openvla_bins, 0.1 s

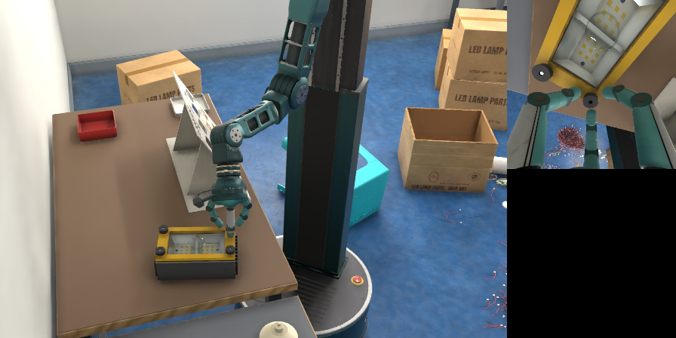R -62 148 1539, -1 81 58, -10 -58 81, 40, tips 0 -28 152, 24 14 153, -25 14 153. Base. Camera 1117, 0 -81 -58

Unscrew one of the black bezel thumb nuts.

128 128 128 128 128 128 51 128 129 128 128 128 128 128 128 128 128 128 128
